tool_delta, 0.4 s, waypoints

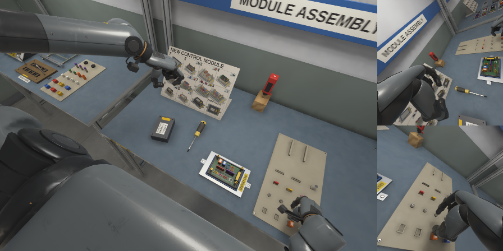R 392 696 83, -2 100 -5, 72 5 69, 15, tips 16 25 123, 25 68 125, 6 43 75, -13 40 67. L -76 425 471, 0 100 0, -93 0 -35, 16, tips 18 -24 108, 26 -69 109, 6 -44 75, -13 -40 67. Base. Head 29 56. Camera 1650, 0 83 56, 100 0 0

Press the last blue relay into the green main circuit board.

R423505515501500499501t500500501i500500500m500500499r500500499 L500500500500500500501t500500500i500501500m500500500r500500500 B500500500 E499500
